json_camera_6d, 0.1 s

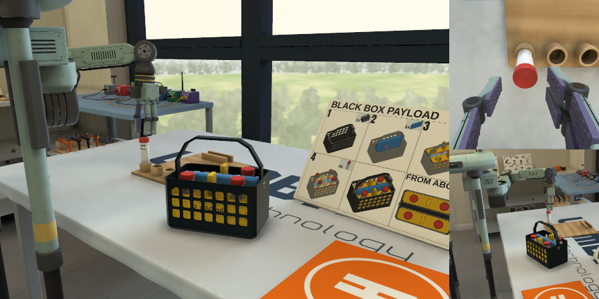R -265 -70 1360, -6 98 17, 74 15 -66, 52. Base. Camera 414, -1 -97 -24
{"arm": {"position": [-0.265, -0.070, 1.360], "rotation": [0.676, -0.086, 0.732, 0.735, 0.155, -0.660], "gripper": 0.052}, "base": [0.000, 0.000, 0.000]}

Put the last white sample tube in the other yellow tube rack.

{"arm": {"position": [-0.265, -0.047, 1.364], "rotation": [0.676, -0.087, 0.732, 0.735, 0.154, -0.660], "gripper": 0.045}, "base": [0.000, 0.000, 0.000]}
